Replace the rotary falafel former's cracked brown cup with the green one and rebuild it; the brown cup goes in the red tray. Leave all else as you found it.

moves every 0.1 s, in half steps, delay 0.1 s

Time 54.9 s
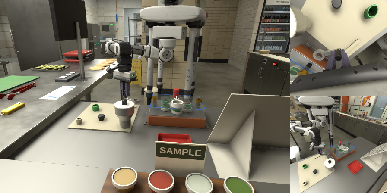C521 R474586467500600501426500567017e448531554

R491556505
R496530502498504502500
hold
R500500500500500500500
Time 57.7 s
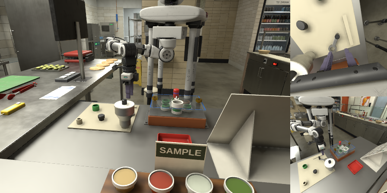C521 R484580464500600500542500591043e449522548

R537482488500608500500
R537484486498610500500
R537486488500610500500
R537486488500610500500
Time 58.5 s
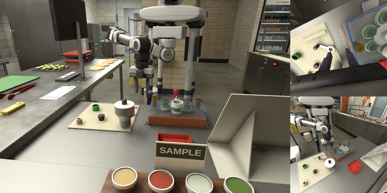C521 R500574459500600500589500455043e455509537

R538488483500610500500e510500469
R542488483500608500500e510500469
R543492485500608500500e510508465
R541496485500604500500e512496468
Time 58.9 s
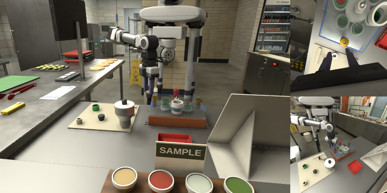C521 R508572455500600500530500405043e458509530

R535508488500582500500e515490472
R527516491500556500500
R515518494500528500500
R504514498500510500500
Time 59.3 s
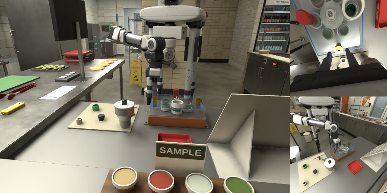C521 R514574453500600500486500401043e460508525

hold
R500504500
hold
hold
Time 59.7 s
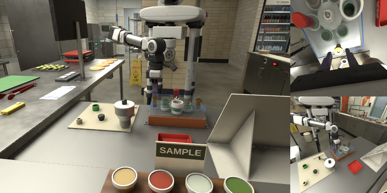C521 R514575453500600500486500401043e460508525

hold
R498512502
R498524502
R498526500
R500520498
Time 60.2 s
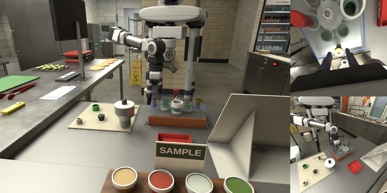C521 R514578454500600500486500401043e460510525

R500512500
hold
hold
R500500500500500500476
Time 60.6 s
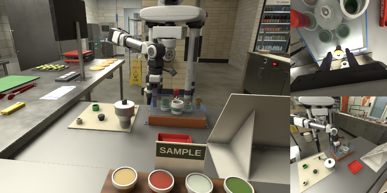C521 R514581454500600500486500401043e460510524

hold
hold
hold
hold
hold
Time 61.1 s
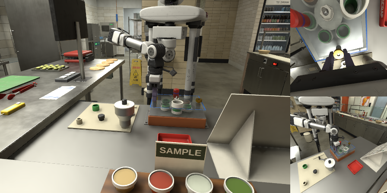C521 R514581453500600500486500401029e460510524

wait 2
R500498500500450500500
R500498500500400500500
R500498500500380500500
R500498500500378500500
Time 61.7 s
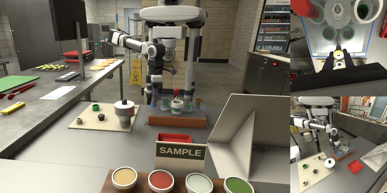C521 R514581453500600500531500405029e458514524

R500498500500378500500
R500496500500378500500e494532497
R500496500500378500500
R500498502500378500500
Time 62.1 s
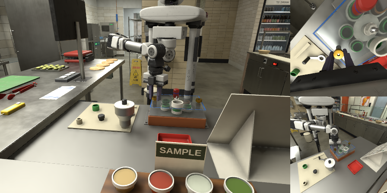C521 R514581453500600500594500465029e457520523

R500498502500378500500
R500498502502378500500
R500498502502378500500
R498498500500378500500
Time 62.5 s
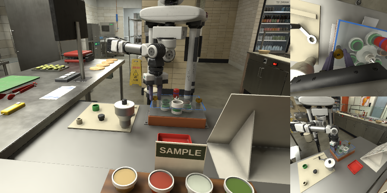C521 R514581453500600500586500551029e457525523

R498498500500378500500
R498498500500378500500
R498498500500378500500e500522496
R500498500500378500500
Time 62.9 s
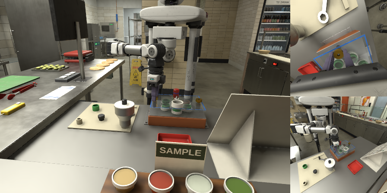C521 R514580453500600500513500599029e456529522

R498498500500378500500
R498498500500378500500
R498498500500378500500
R498498500500378500500
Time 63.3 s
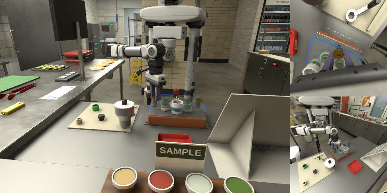C521 R514580453500600500431500572029e456532522

R500498498500378500500
R500498498500386500514
R500498498500428500511
hold
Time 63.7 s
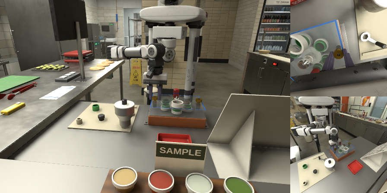C521 R514580453500600500400500498029e456534522

R500498498500496500500
hold
hold
R500500500500508500500e502504498
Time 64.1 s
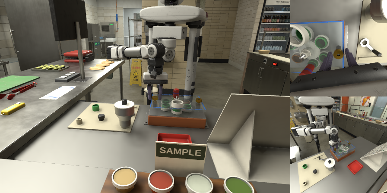C521 R514580453500600500400500493040e456534522

R500500500500550500500e502500498
R500500500500596500500
R500500500500618500500
R500502502500620500500
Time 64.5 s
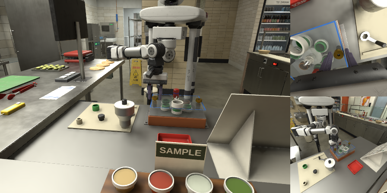C521 R514580453500600500408500538040e456533522

R500500500500622500500e500488502
R500500500500622500500
R500500500500622500500
R500500502500622500500
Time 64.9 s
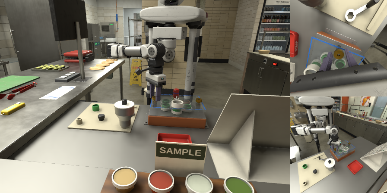C521 R514580453500600500472500596040e456529522

R500500502500622500500e500488502
R498500500500622500500
R498500500500622500500
R500500500500622500500
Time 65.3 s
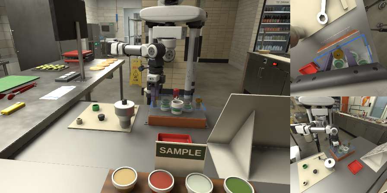C521 R514580453500600500557500582040e456526523

R500500500500622500500
R500500500500622500500
R500498500500622500500e502484502
R500498500500622500500
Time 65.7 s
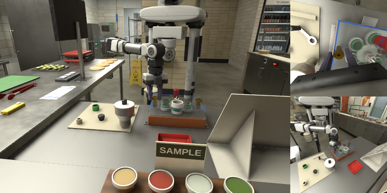C521 R514580453500600500600500506040e457522523

R500500498500622500500
R500500498500622500500
R500500500500622500500
R502500500500622500500
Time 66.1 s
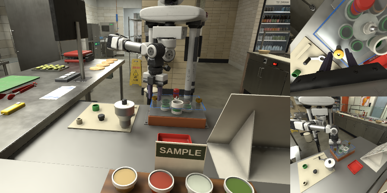C521 R514580453500600500567500426040e458516524

R500500500500622500500
R500500500500614500479
R500500500500572500500e504486502
R500500500500526500500
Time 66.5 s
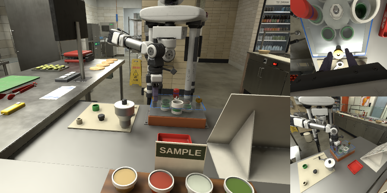C521 R514580453500600500490500400040e459510525

hold
hold
hold
hold
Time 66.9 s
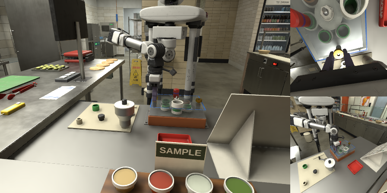C521 R514580453500600500486500401028e459511525

hold
R500500500500450500500
R500498500500400500500
R500500500500380500500
R500500500500380500500
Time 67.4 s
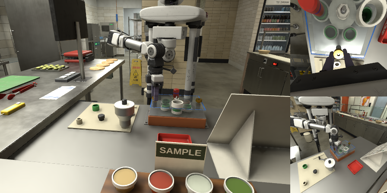C521 R514580453500600500542500409028e458515524

R502500500500378500500
R500500500500378500500e495530495
R500500500500378500500
R500500500500378500500
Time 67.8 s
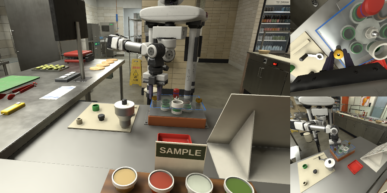C521 R514580453500600500597500476028e457520523

R500500500500378500500
R500500500500378500500
R500500500500378500500
R498500500500378500500
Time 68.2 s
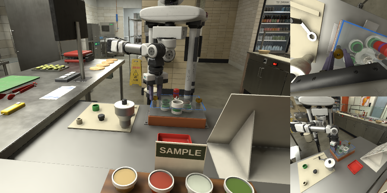C521 R514580453500600500580500561028e457525523

R498500500500378500500e498528496
R498500500500378500500
R498500500500378500500
R498500500500378500500
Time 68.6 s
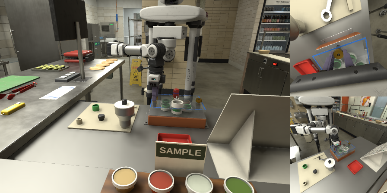C521 R514580453500600500502500600028e456529522

R498500498500378500500
R498500498500378500500
R498500498500378500500
R498498498500378500500
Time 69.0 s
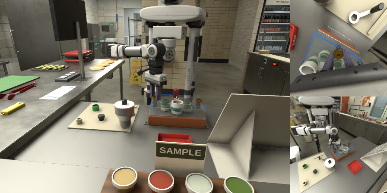C521 R514580453500600500423500564028e456532522

R498498498500378500500e503516494
R498498498500386500515
R500498498500428500512
R500498498500474500500
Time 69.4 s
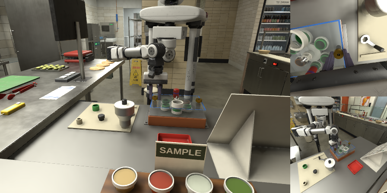C521 R514580453500600500400500495028e456535521

R500498498500496500500
hold
hold
R500500500500508500500
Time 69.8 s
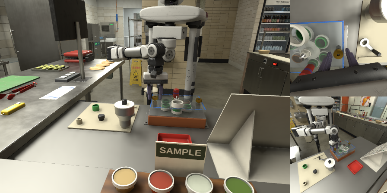C521 R514580453500600500400500493043e456535521

R500500500500550500500
R500502500500596500500
R500502500500618500500
R500500500500620500500
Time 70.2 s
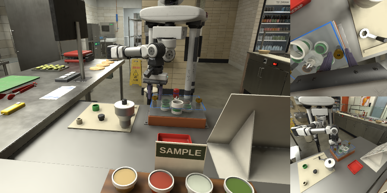C521 R514580453500600500412500548040e456533522

R500500502500622500500
R500500502500622500500e498490504
R500500500500622500500
R500500498500622500500
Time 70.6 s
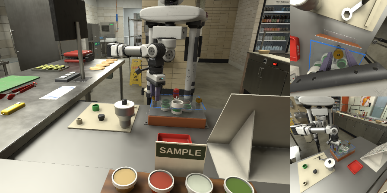C521 R514580453500600500483500598040e456530522

R500500500500622500500
R500500500498622500500
R498500500498622500500e500488504
R500500500500622500500
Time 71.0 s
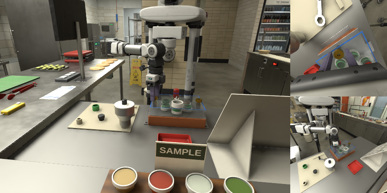C521 R514580453500600500566500575040e456526523

R500500500500622500500
R500500500500622500500
R500500500500622500500
R500500500500622500500
